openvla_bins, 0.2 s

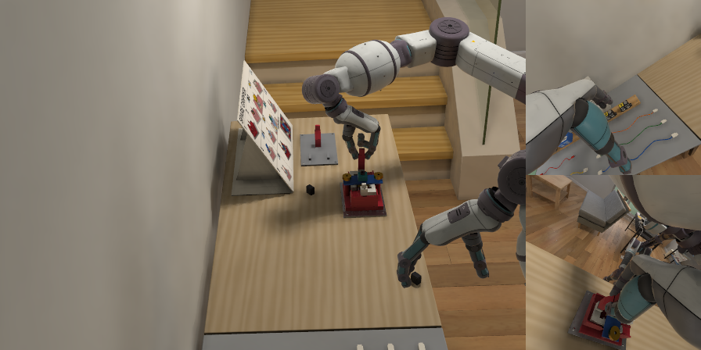R 292 -62 2118, 7 84 54, 99 1 -15, 4, tips 23 40 153, 24 73 154, 9 56 79. L 339 181 1347, 7 84 54, 100 -5 -5, 119, tips 21 14 152, 30 -130 154, 6 -130 154. Base. Camera 1257, -7 -84 -54

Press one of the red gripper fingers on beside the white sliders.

128 128 128 128 125 126 0 128 128 128 128 128 128 128 128 128 128 128 128 128 128 128 255 128 128 128 128 128 128 128 128 128 128 128 128
